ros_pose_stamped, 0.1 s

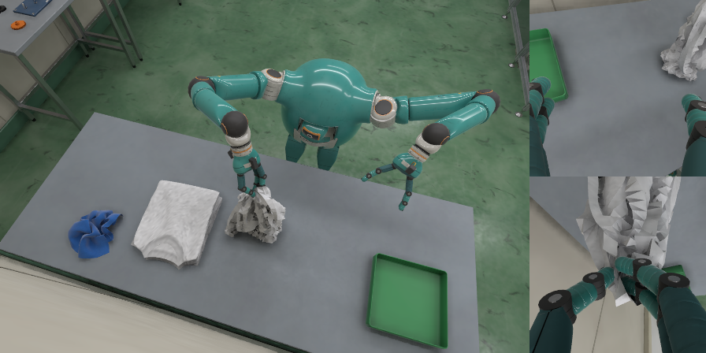R 582 -140 371, 36 34 -87, -86 48 -16, 0, tips 0 -11 147, 12 5 147, -12 8 148. L 439 268 320, 61 -35 -71, -39 -91 12, 126, tips 0 75 145, 12 -74 147, -12 -74 147. Base. Camera 961 -3 1218, -45 -13 -88, -28 96 1
right_pose: {position: {x: 0.5822, y: -0.1404, z: 0.3713}, orientation: {x: -0.505, y: 0.825, z: 0.052, w: 0.247}}
right_gripper: {position: 0.0004}
right_thumb: {thumb_x: 0.0000, thumb_y: -0.0108, thumb_z: 0.1469}
right_index: {index_x: 0.0115, index_y: 0.0053, index_z: 0.1474}
right_middle: {middle_x: -0.0115, middle_y: 0.0080, middle_z: 0.1481}
left_pose: {position: {x: 0.4388, y: 0.2680, z: 0.3197}, orientation: {x: 0.910, y: -0.161, z: 0.360, w: 0.131}}
left_gripper: {position: 0.1261}
left_thumb: {thumb_x: 0.0000, thumb_y: 0.0751, thumb_z: 0.1455}
left_index: {index_x: 0.0115, index_y: -0.0741, index_z: 0.1465}
left_middle: {middle_x: -0.0115, middle_y: -0.0741, middle_z: 0.1465}
base: {forward: 0.0000, left: 0.0000, turn_left: 0.000}

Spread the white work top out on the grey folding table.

right_pose: {position: {x: 0.5796, y: -0.1350, z: 0.4094}, orientation: {x: -0.484, y: 0.825, z: 0.070, w: 0.283}}
right_gripper: {position: 0.0000}
right_thumb: {thumb_x: 0.0000, thumb_y: 0.0207, thumb_z: 0.1282}
right_index: {index_x: 0.0115, index_y: -0.0181, index_z: 0.1340}
right_middle: {middle_x: -0.0115, middle_y: -0.0167, middle_z: 0.1344}
left_pose: {position: {x: 0.4387, y: 0.2679, z: 0.3198}, orientation: {x: 0.910, y: -0.161, z: 0.360, w: 0.130}}
